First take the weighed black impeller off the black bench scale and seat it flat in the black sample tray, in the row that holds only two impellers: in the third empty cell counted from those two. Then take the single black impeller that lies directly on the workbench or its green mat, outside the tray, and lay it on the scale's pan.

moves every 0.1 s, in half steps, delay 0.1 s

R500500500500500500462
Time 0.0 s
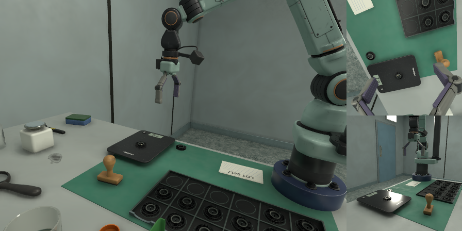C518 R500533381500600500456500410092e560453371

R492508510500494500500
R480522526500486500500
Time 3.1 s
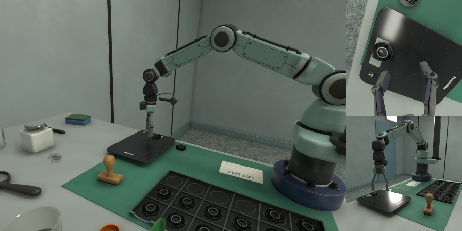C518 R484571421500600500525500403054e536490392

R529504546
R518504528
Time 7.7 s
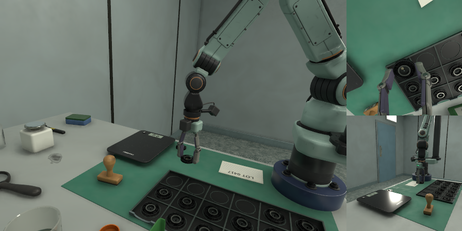C518 R517569368500600500581500441039e551461358

R526532442499472498500
R517530462499478498500
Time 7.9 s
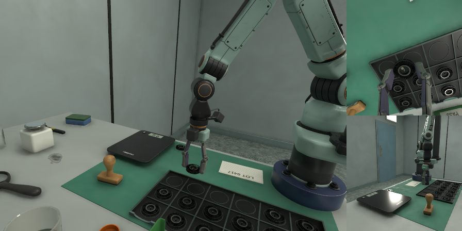C518 R520571361500600500586500449039e551461354

R508520483
R504510493498494501500
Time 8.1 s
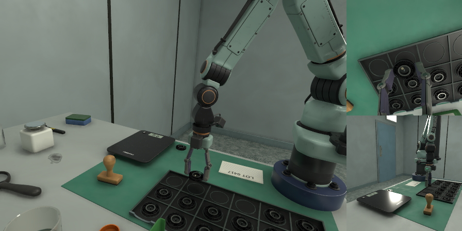C518 R521574358500600500589500454039e550462352

hold
R500500500
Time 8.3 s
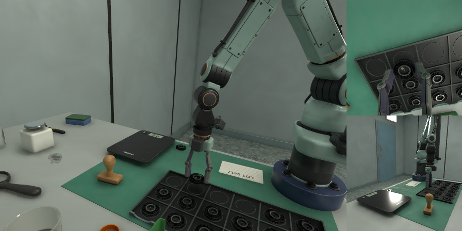C518 R522575358500600500590500456039e550463352

hold
hold
hold
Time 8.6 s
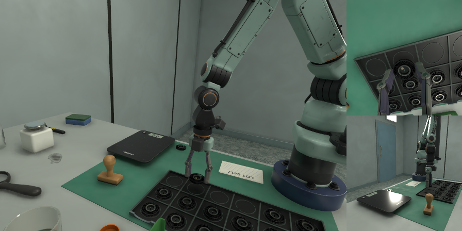C518 R522575358500600500590500456039e550463352

R501514502e491512490
R499526502
R499536502
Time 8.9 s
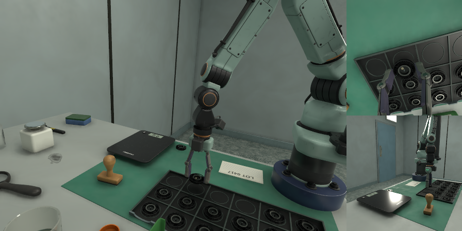C518 R522575358500600500590500456039e549463352

R499534502
R501526502
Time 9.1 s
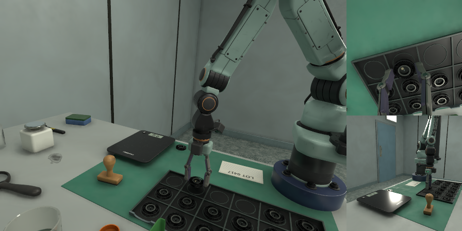C518 R522578358500600500590500456039e547466350

R500518500
R500512500
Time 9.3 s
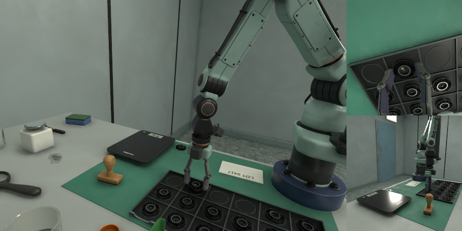C518 R521581358500600500590500456039e546468350

R500506500500500500515
hold
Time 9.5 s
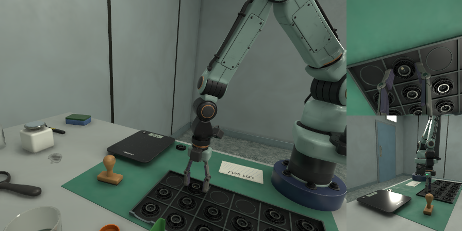C518 R522582358500600500590500456039e545469350

hold
hold
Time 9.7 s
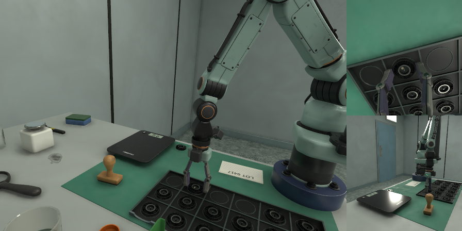C518 R522582358500600500590500456048e545469350

hold
hold
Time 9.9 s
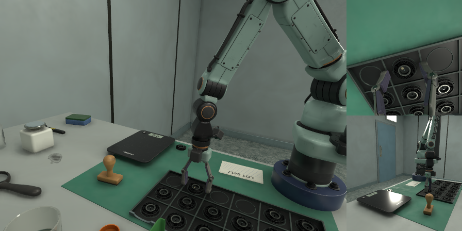C518 R522582358500600500590500456054e545469350

R501490502500502500500
R499478504500506500500
R496462517500518500500
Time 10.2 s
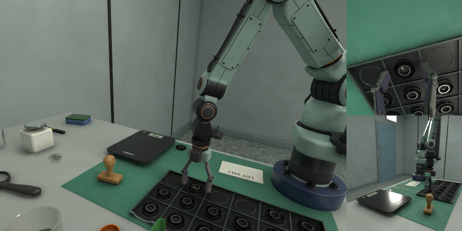C518 R522582358500600500590500455054e545469350

R494454534500532500500
R494450557500544500500
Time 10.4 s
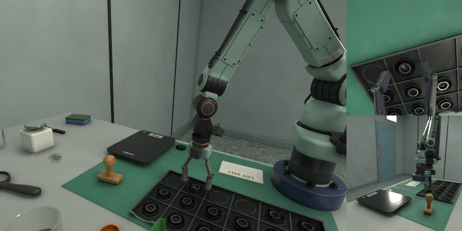C518 R521579359500600500588500453054e546467351

R492454574502548499500
R492460587502550499500
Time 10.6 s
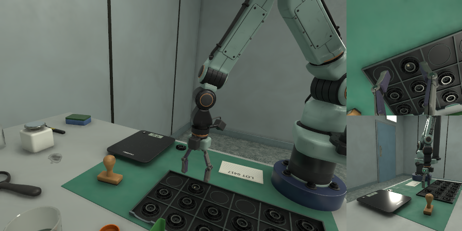C518 R521575363500600500582500442054e549464354

R489468594500548500500
R488476596500548500500
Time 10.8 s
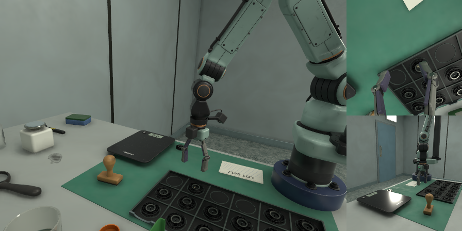C518 R520571370500600500573500431054e550462357

R488484598500548500500
R489490600500548500500
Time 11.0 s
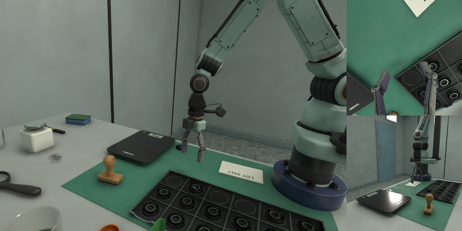C518 R519569378500600500562500422054e550461362

R489494600500548500500
R489498600500548500500
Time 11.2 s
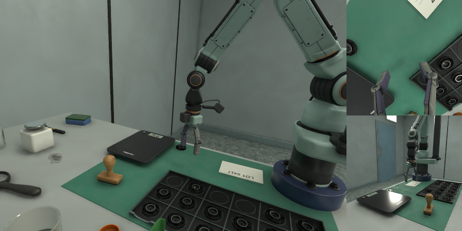C518 R518568386500600500551500414054e549462366

R489504600500548500500
R489512600500550500500
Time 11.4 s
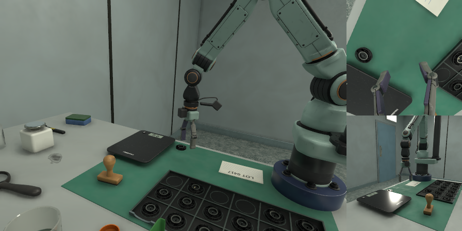C518 R517568395500600500538500407054e548463371

R490518598500550500500
R491526585502548499500
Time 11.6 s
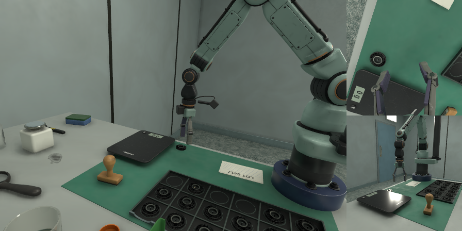C518 R516568403500600499524499403054e547465376

R493530568502546499500
R495532545502540499500
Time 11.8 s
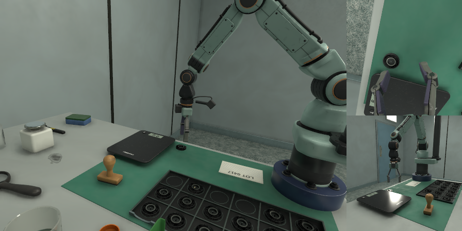C518 R515570411500600500510499400054e545468381

R496528526501530502500
R499520513501518502500
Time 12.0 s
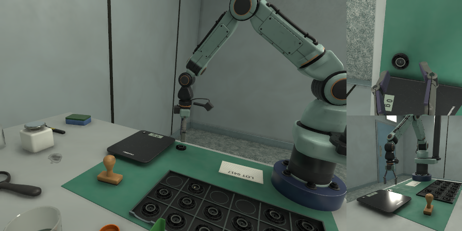C518 R514573416501600500497500400054e544471384

hold
hold
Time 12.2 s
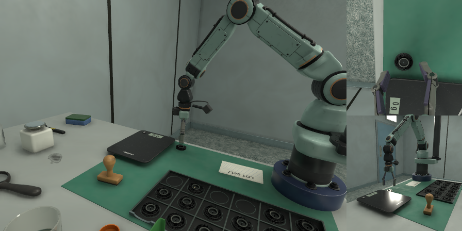C518 R514575417500600500490500400054e543473386

hold
R499514498
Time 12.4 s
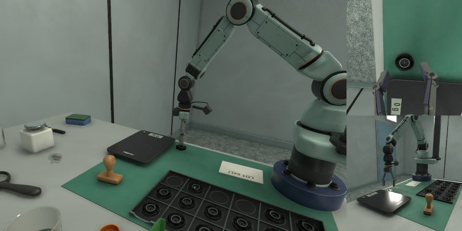C518 R514575417500600500489500401054e543473386

R499526498
R500536500
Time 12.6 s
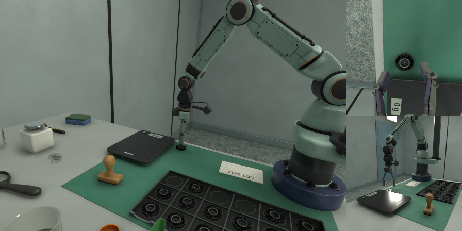C518 R514576417500600500489500401054e543473386

R500534500
R500526500
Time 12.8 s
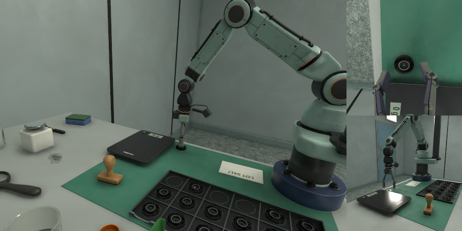C518 R514579417500600500489500401054e542475386

R498518501
R500510500
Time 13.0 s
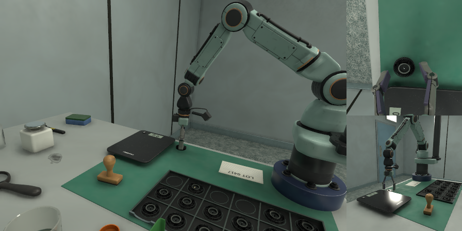C518 R514581417500600500489500401054e541477387

R500506500
hold
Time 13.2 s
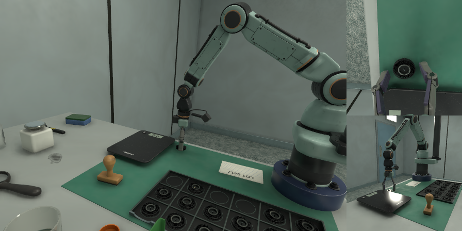C518 R514583417500600500489500401054e540478387

hold
R500500500500500500460
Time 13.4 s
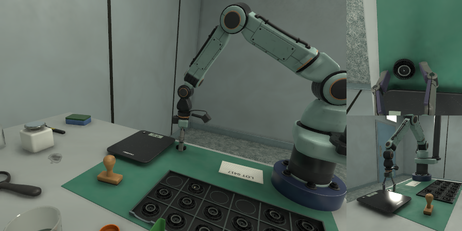C518 R514583417500600500489500401054e540478387

R500500500500500500460
R500500500500500500460
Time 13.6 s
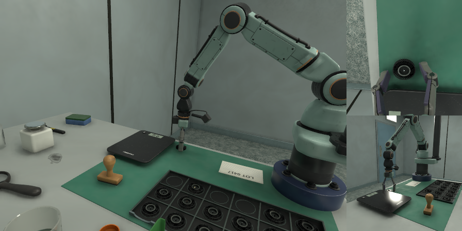C518 R514583417500600500489500401053e540478387

R500500500500500500460
R500500500500500500490
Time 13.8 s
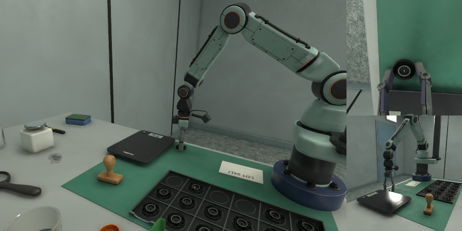C518 R514583417500600500489500401039e540478387

R500500500500500500490
R500500500500500500490
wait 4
R498486501
R494468500
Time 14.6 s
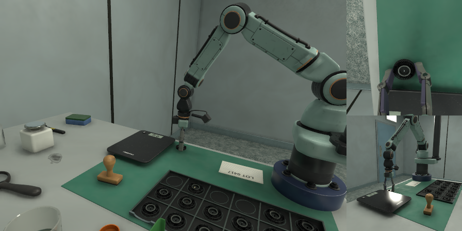C518 R514583417500600500489500401038e540478387

R478446495
R458434490
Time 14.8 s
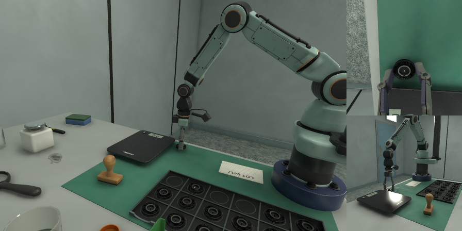C518 R514581417500600500489500401038e541477387

R428432484
R402438480
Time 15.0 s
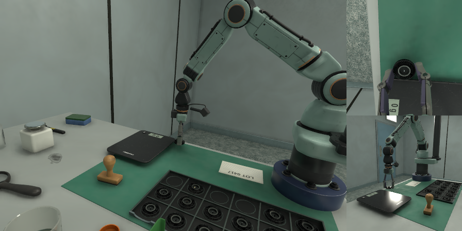C518 R511576417500600500489500401038e542474386

R380456475
R374476475
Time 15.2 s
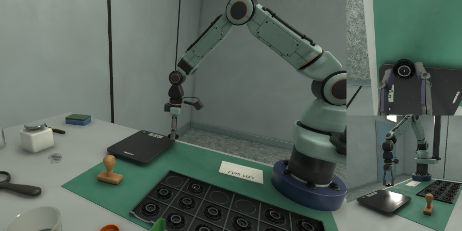C518 R504570415500600500489500401038e542474385

R382496475
R397510479
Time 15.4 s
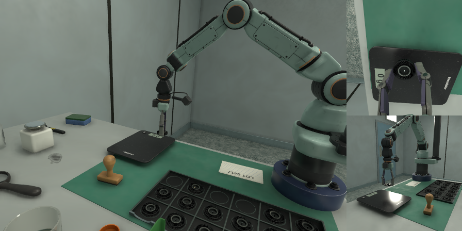C518 R493567413500600500489500401038e540477385

R426520484
R452524490
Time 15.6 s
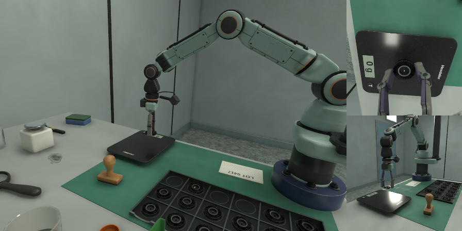C518 R484568411500600500489500401038e536484386

R476518496
hold
